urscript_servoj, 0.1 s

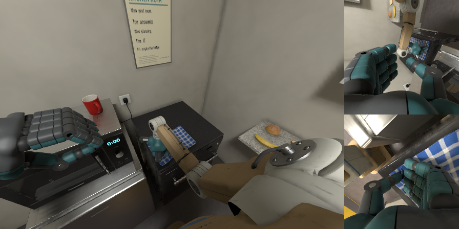R joints 23 3 82 8 -108 42, 496 -200 32, -9 6 -99, 82 -56 -11, 5, tips 0 -13 174, 43 18 181, 14 18 181, -14 18 181, -43 18 181. L joints 32 33 132 93 -91 -12, 391 49 470, 8 -85 -51, -10 51 -86, 26, tips 0 27 180, 43 -24 183, 14 -24 183, -14 -24 183, -43 -24 183. Torso joints 675. Head -31 39. Camera 93 -44 734, 66 -41 -63, -52 -85 0
servoj([0.4004, 0.0559, 1.4253, 0.1470, -1.8826, 0.7339]) # right
rq_move(247) # right
set_thumb([0.000, -0.013, 0.174]) # right
set_index([0.043, 0.018, 0.181]) # right
set_middle([0.014, 0.018, 0.181]) # right
set_ring([-0.014, 0.018, 0.181]) # right
set_little([-0.043, 0.018, 0.181]) # right
servoj([0.5581, 0.5796, 2.3051, 1.6294, -1.5926, -0.2063]) # left
rq_move(213) # left
set_thumb([0.000, 0.027, 0.180]) # left
set_index([0.043, -0.024, 0.183]) # left
set_middle([0.014, -0.024, 0.183]) # left
set_ring([-0.014, -0.024, 0.183]) # left
set_little([-0.043, -0.024, 0.183]) # left
set_torso([0.675])
set_head([-0.5491, 0.6814])

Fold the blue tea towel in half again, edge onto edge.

servoj([0.3857, 0.0416, 1.4468, 0.1108, -1.8658, 0.7258]) # right
rq_move(255) # right
set_thumb([0.000, -0.006, 0.172]) # right
set_index([0.043, 0.013, 0.180]) # right
set_middle([0.014, 0.013, 0.180]) # right
set_ring([-0.014, 0.013, 0.180]) # right
set_little([-0.043, 0.013, 0.180]) # right
servoj([0.5585, 0.5782, 2.3028, 1.6287, -1.5937, -0.2077]) # left
rq_move(212) # left
set_thumb([0.000, 0.028, 0.180]) # left
set_middle([0.014, -0.025, 0.183]) # left
set_ring([-0.014, -0.025, 0.183]) # left
set_head([-0.5480, 0.6811])
